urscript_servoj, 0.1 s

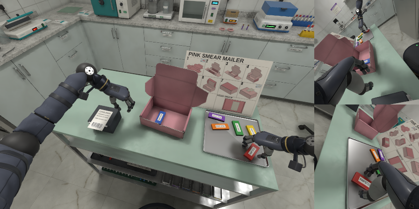R joints 55 89 -96 100 125 -22 -64, 393 -434 893, 0 0 -100, 75 66 0, 49, tips 15 15 124, 24 79 126, 6 79 126, -10 40 66, -21 39 60. L joints 49 33 -42 79 88 -86 -65, 553 157 999, -1 -5 -100, 7 100 -5, 30, tips 15 -24 124, 24 -69 125, 6 -69 125, -10 -40 66, -21 -39 59. Torso joints 807. Base. Head 0 49. Camera 129 0 1515, 66 0 -75, 0 -100 0
servoj([0.9625, 1.5523, -1.6747, 1.7507, 2.1827, -0.3871, -1.1236]) # right
rq_move(125) # right
set_thumb([0.015, 0.015, 0.124]) # right
set_index([0.024, 0.079, 0.126]) # right
set_middle([0.006, 0.079, 0.126]) # right
set_ring([-0.010, 0.040, 0.066]) # right
set_little([-0.021, 0.039, 0.060]) # right
servoj([0.8626, 0.5752, -0.7278, 1.3706, 1.5435, -1.4974, -1.1275]) # left
rq_move(175) # left
set_thumb([0.015, -0.024, 0.124]) # left
set_index([0.024, -0.069, 0.125]) # left
set_middle([0.006, -0.069, 0.125]) # left
set_ring([-0.010, -0.040, 0.066]) # left
set_little([-0.021, -0.039, 0.059]) # left
set_torso([0.807])
set_base([0.000, 0.000, 0.0000])
set_head([0.0016, 0.8537])

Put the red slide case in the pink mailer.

servoj([0.9574, 1.5432, -1.6767, 1.7398, 2.1961, -0.3832, -1.1379]) # right
rq_move(126) # right
set_thumb([0.016, 0.015, 0.124]) # right
set_ring([-0.010, 0.040, 0.065]) # right
servoj([0.8627, 0.5750, -0.7279, 1.3696, 1.5438, -1.4977, -1.1280]) # left
rq_move(174) # left
set_thumb([0.015, -0.024, 0.125]) # left
set_base([0.000, 0.000, 0.0003])
set_head([0.0026, 0.8518])
